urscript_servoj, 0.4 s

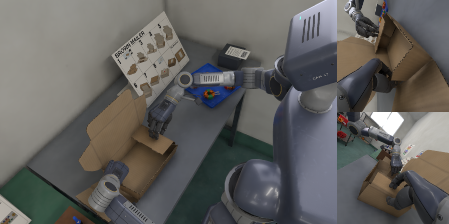R joints 48 53 -81 89 102 -55 -58, 473 -23 85, 8 43 -90, 15 89 43, 28, tips 15 26 124, 23 68 125, 7 71 126, -10 40 66, -21 39 60. L joints 55 39 -60 87 69 -73 -92, 542 199 36, 52 -2 -86, 0 100 -2, 0, tips 17 -40 124, 17 -51 124, 6 -45 63, -10 -43 56, -22 -42 51. Torso joints 558. Base. Camera 105 477 922, 35 -56 -75, -88 -47 -6
servoj([0.8439, 0.9193, -1.4099, 1.5608, 1.7736, -0.9585, -1.0200]) # right
rq_move(180) # right
set_thumb([0.015, 0.026, 0.124]) # right
set_index([0.023, 0.068, 0.125]) # right
set_middle([0.007, 0.071, 0.126]) # right
set_ring([-0.010, 0.040, 0.066]) # right
set_little([-0.021, 0.039, 0.060]) # right
servoj([0.9635, 0.6843, -1.0411, 1.5193, 1.2115, -1.2722, -1.6042]) # left
rq_move(255) # left
set_thumb([0.017, -0.040, 0.124]) # left
set_index([0.017, -0.051, 0.124]) # left
set_middle([0.006, -0.045, 0.063]) # left
set_ring([-0.010, -0.043, 0.056]) # left
set_little([-0.022, -0.042, 0.051]) # left
set_torso([0.558])
set_base([0.000, 0.000, 0.0000])

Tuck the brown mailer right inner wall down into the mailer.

servoj([0.8392, 0.9224, -1.4243, 1.5476, 1.7521, -0.9601, -1.0138]) # right
rq_move(223) # right
set_thumb([0.015, 0.026, 0.125]) # right
set_index([0.023, 0.064, 0.125]) # right
set_middle([0.006, 0.055, 0.121]) # right
servoj([0.9258, 0.7200, -1.0231, 1.4929, 1.2253, -1.2749, -1.5828]) # left
set_thumb([0.021, -0.079, 0.101]) # left
set_index([0.025, -0.016, 0.101]) # left
set_middle([0.006, -0.044, 0.063]) # left
set_torso([0.557])
set_base([0.000, 0.000, -0.0004])
